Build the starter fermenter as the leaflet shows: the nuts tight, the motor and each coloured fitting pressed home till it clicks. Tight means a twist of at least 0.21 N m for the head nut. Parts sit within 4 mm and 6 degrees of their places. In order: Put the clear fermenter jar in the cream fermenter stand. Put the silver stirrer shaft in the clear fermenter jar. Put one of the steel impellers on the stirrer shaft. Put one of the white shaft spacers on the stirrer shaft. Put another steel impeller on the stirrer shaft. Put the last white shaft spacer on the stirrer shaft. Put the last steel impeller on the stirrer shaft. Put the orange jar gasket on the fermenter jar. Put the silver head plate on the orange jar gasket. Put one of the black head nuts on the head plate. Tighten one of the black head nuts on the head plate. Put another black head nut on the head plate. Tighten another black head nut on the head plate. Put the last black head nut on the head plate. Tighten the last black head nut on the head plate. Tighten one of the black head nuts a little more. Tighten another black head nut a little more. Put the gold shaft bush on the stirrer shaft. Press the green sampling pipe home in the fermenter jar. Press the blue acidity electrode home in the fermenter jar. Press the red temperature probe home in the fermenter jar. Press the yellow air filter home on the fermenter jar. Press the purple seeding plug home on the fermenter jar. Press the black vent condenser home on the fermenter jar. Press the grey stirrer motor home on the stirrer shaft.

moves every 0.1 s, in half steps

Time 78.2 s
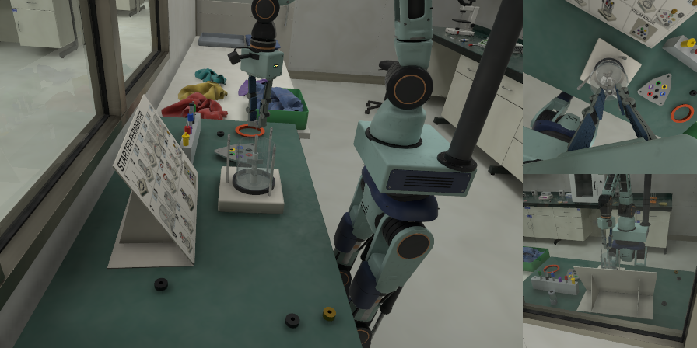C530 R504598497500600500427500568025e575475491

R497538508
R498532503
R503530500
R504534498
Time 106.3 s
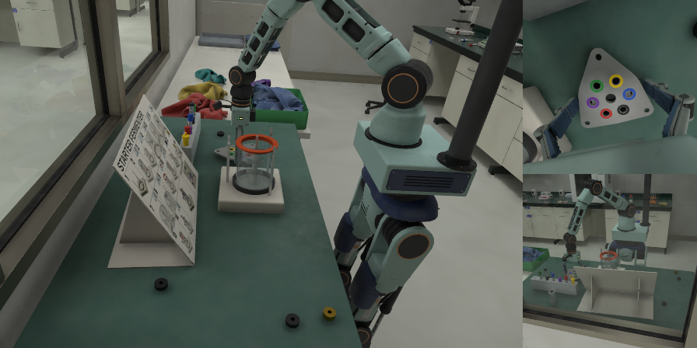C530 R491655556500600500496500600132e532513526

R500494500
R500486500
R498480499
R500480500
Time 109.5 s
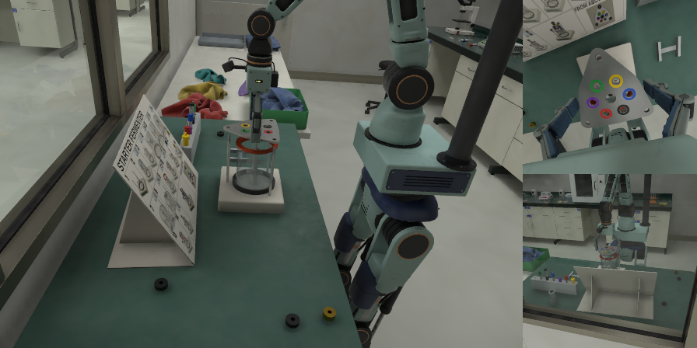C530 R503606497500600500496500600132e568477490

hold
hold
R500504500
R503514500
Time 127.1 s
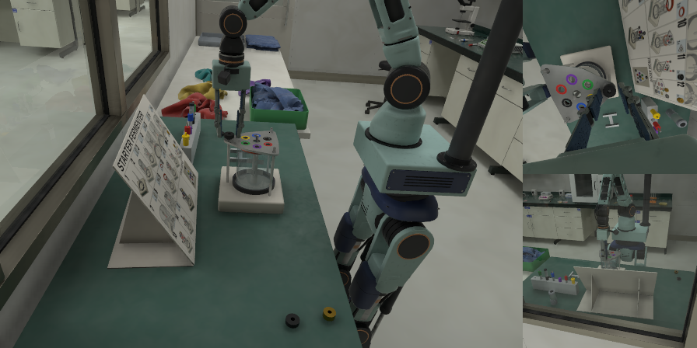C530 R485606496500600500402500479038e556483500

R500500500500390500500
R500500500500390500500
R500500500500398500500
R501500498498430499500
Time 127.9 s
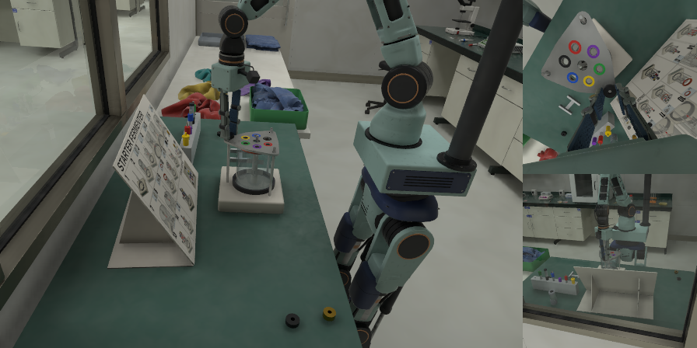C530 R486606496501600500446500416027e556484506

R500500500500584500500
R500500500500600500500
R500502500500602500500
R500502500500604500500
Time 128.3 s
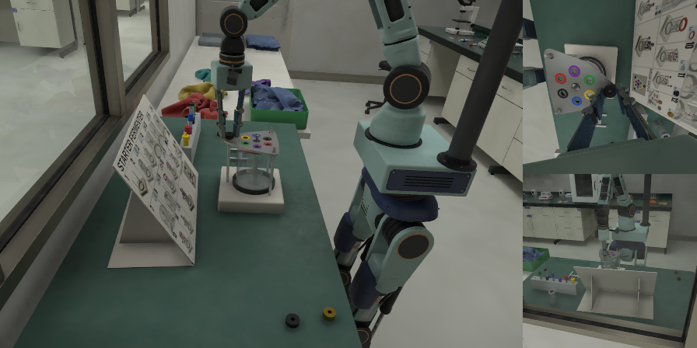C530 R486606496500600499403500475027e556483501

R501502498500604500500
R501502498500602500500
R501502498500602500500
R500502500500604500500
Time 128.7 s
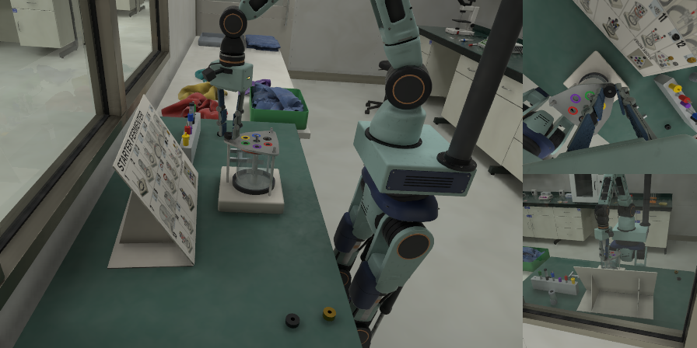C530 R486606496500600499413500550027e556483497

R500502500500602500500
R500502500500604500500
R500500500501604498500
R500500500501604498500
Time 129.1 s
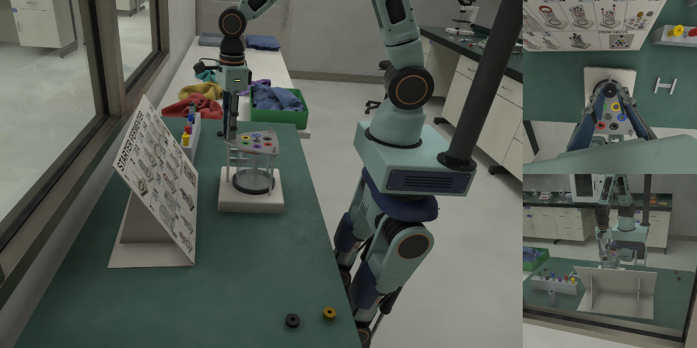C530 R486606496500600500474500597027e555483492

R500500500500602500500
R500500500500600500500
R500500500500602500500
R502500501500602500500
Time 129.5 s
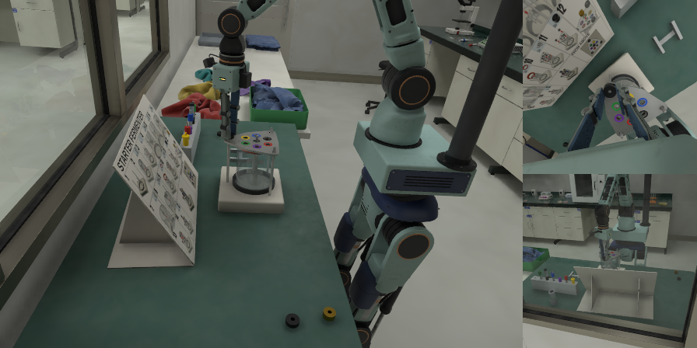C530 R486606496500600500549500587027e555483488

R502500501500602500500
R503500500500604500500
R501500498500602500500
R501502498501604498500
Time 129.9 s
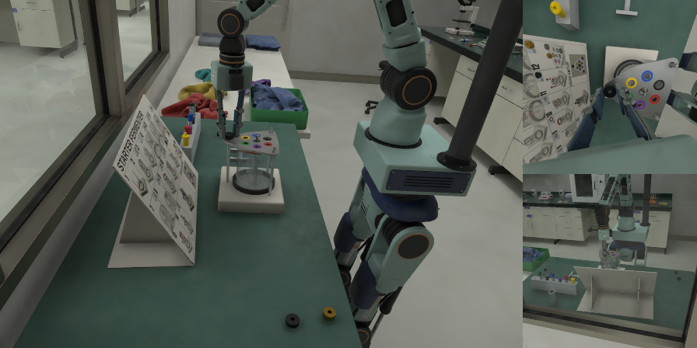C530 R486606496500600500596500528027e555483484

R501502498500604500500
R500502500500604500500
R500502500500604500500
R500502500500604500500
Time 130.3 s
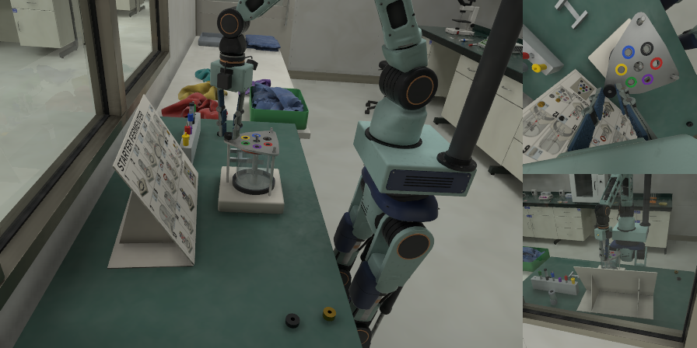C530 R486606496500600500588500452027e554483480

R498500499501604498500
R500500500501600498500
R499500502500594500500
R499500502500560500500
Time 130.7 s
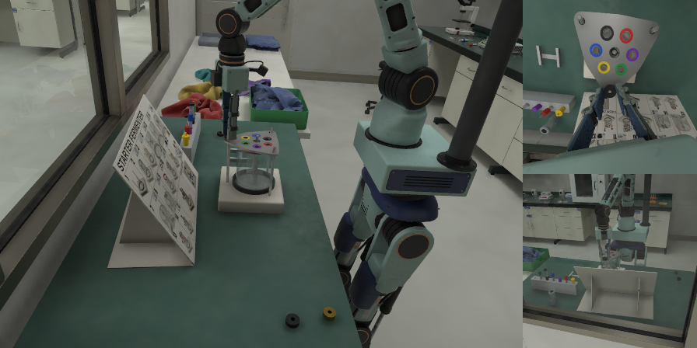C530 R486606496500600500535500406027e553484474

R499500502500522500500
hold
hold
R500500500500498500515
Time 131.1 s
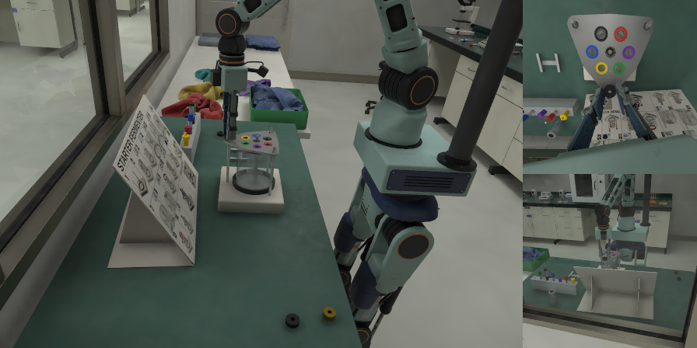C530 R486606496500600500531500405027e553485474

R500500500500490500511
R500500500500452500500
R500500500500412500500
R500500500500394500500
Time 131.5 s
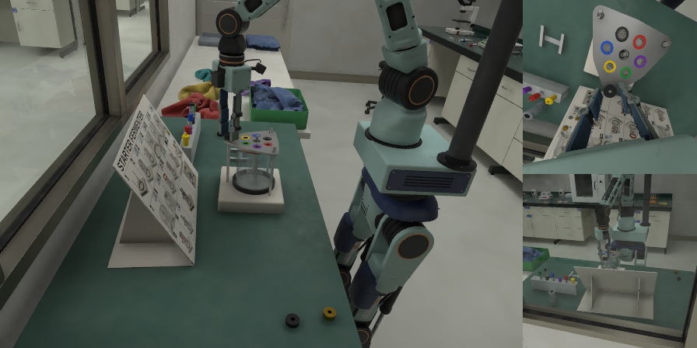C530 R485606496500600501570500428038e554484476

R500502500500390500500
R500500500500390500500
R499500502498390499500
R499500502498390499500
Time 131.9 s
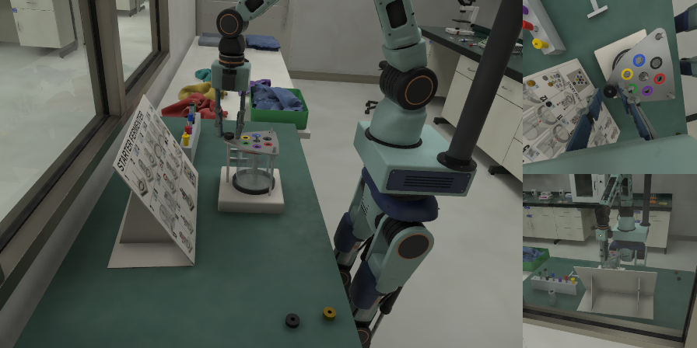C530 R485606496500600500600500502038e554483481

R500500500500388500500
R501500498500390500500
R500500500500392500500
R499500502500390500500
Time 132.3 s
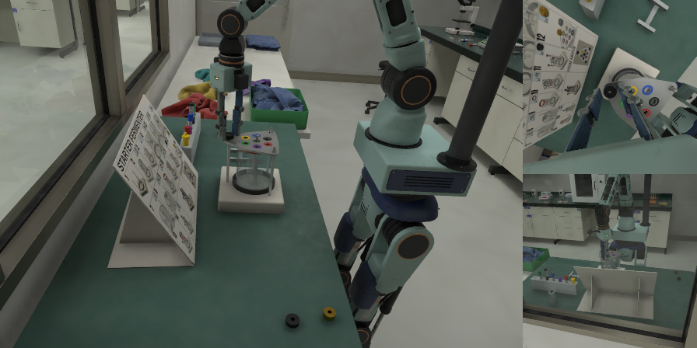C530 R485606496500600501565500576038e554483486

R500500500500392500500
R501500498498390499500
R503500500498392499500
R502500501500388500500
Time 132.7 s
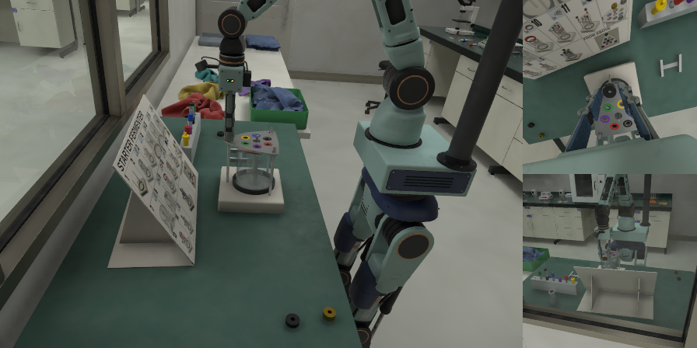C530 R486606496500600500488500599038e555483490

R500500500500390500500
R500500500500392500500
R500500500500390500500
R500500500500390500500
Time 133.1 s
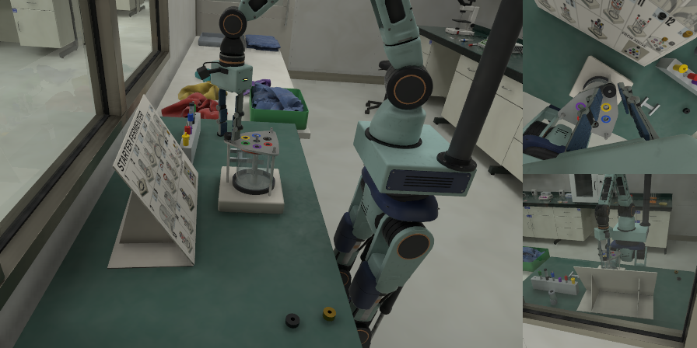C530 R486606496500600500418500558038e555483495

R500500500500390500500
R500500500500392500500
R500500500500390500500
R500500500500392500500
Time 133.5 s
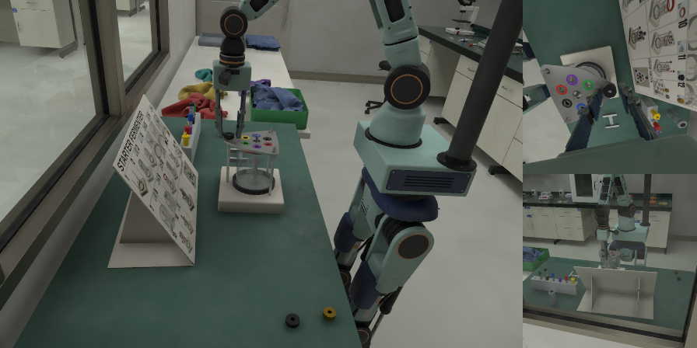C530 R486606496500600500402500479038e556483499

R500500500500392500500
R499502502500390500500
R499502502500396500500
R499500502500428500500
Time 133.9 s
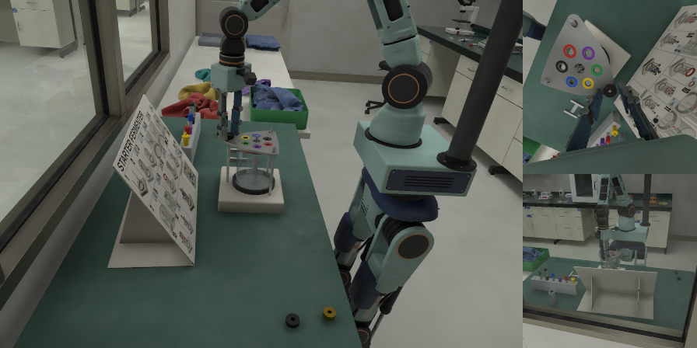C530 R485606496500600500445500416038e556484505

R500500500500464500462
R501500498500490500500
R501500498500510500500
R500500500500550500500
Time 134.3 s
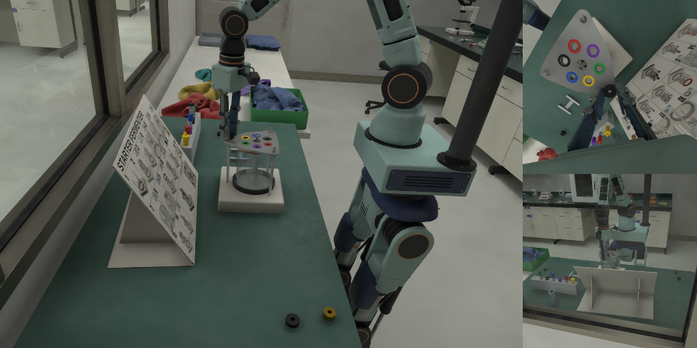C530 R485606496500600500446500416027e556484505

R502500501500586500500
R502500501500602500500
R501500498500602500500
R501500498500602500500
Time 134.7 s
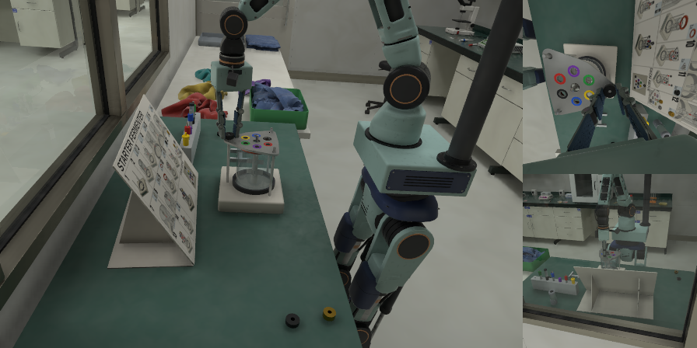C530 R486606496500600500403500475026e556483501

R501500498500602500500
R501500498500602500500
R501500498500602500500
R500500500500604500500
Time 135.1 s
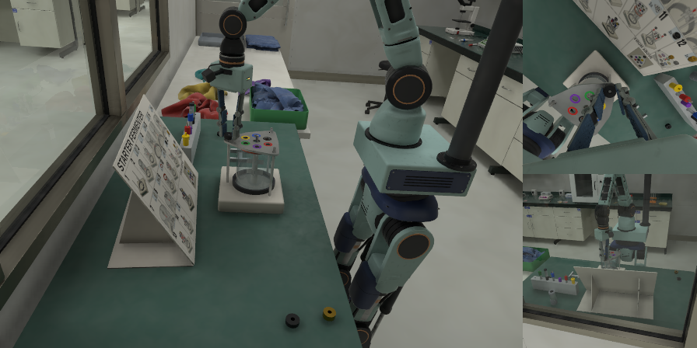C530 R486606496500600500414500551026e555483496

R500500500500602500500
R498500499500602500500
R498500499500602500500
R498500499500602500500
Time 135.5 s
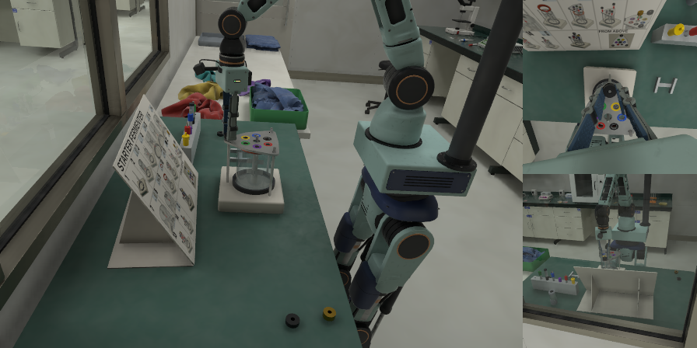C530 R486607496500600500474500597026e555483492

R498500499502602501500
R498500499502602501500
R497500500500602500500
R499500502500602500500
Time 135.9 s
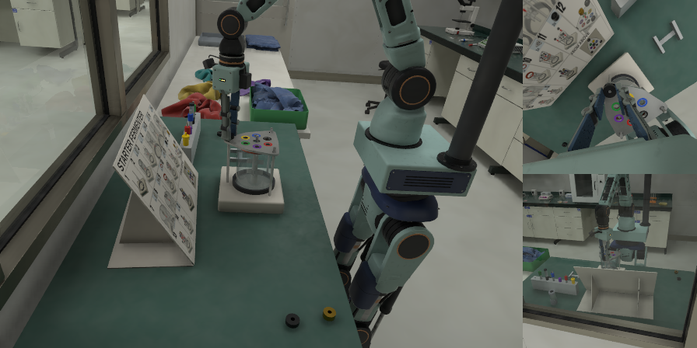C530 R486607496500600500549500587026e554483488

R499500502502604501500
R499500502502604501500
R499500502502604501500
R499500502500602500500
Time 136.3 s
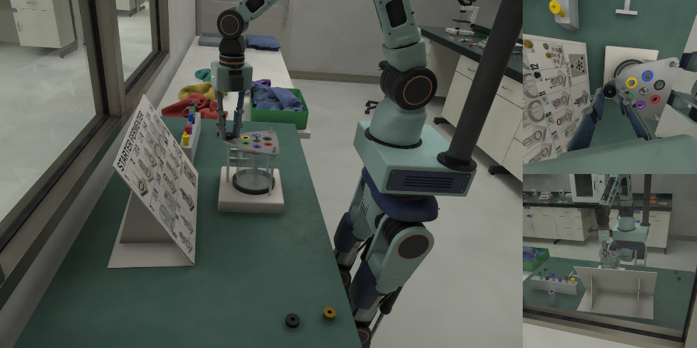C530 R486607495500600500596500528026e554483484

R500500503500604500500
R500500503502602501500
R500500503503602500500
R500500503500602500500
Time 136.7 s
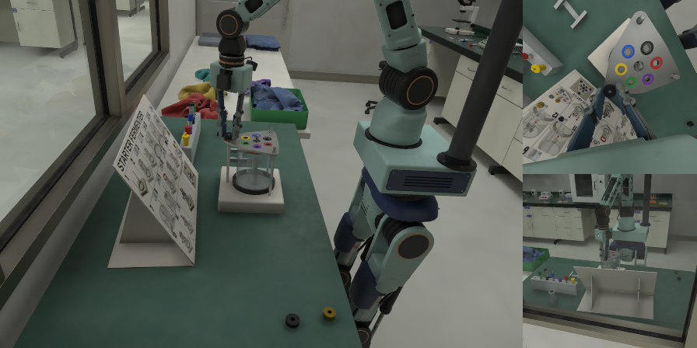C530 R485607495500600500588500452026e554484479

R502500501500602500500
R502500501501602498500
R502500501501596498500e496504482
R502500501501560498500
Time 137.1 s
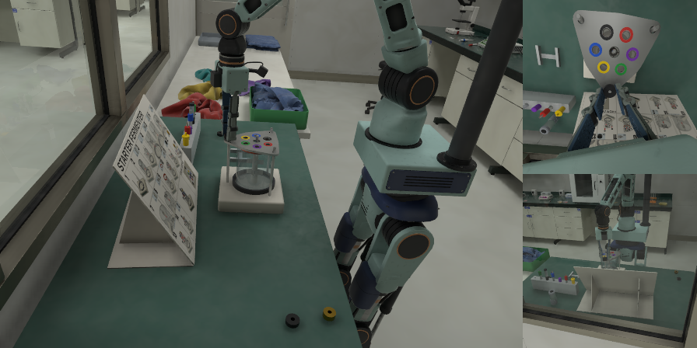C530 R485607496500600500535500406026e553484474

R502500501500522500500
hold
hold
R502500501500498500514
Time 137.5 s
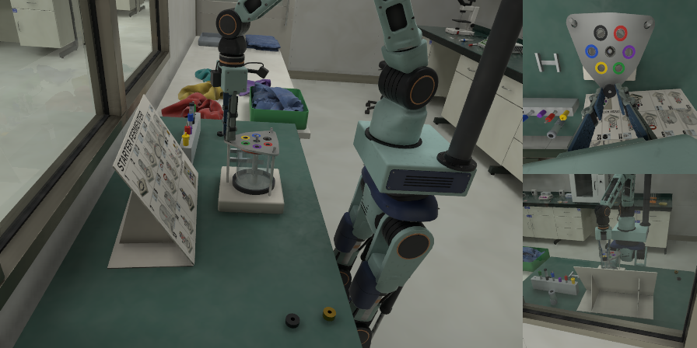C530 R485607496500600500531500405026e553485474

R502500501500490500511
R499500502500452500500
R498500499500412500500
R498500499500394500500
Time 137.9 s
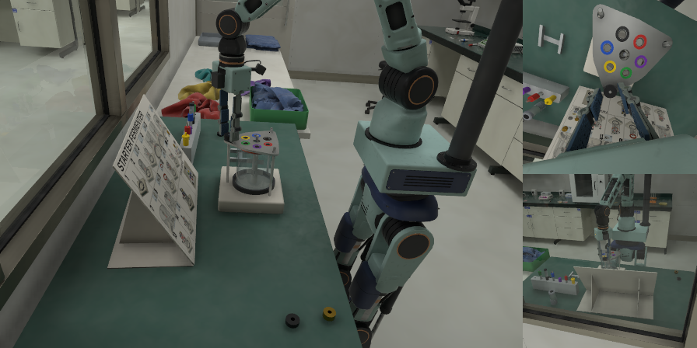C530 R485607496500600500569500428037e553484477

R500500500500390500500
R500500500500390500500
R500500500500390500500
R500500500500392500500
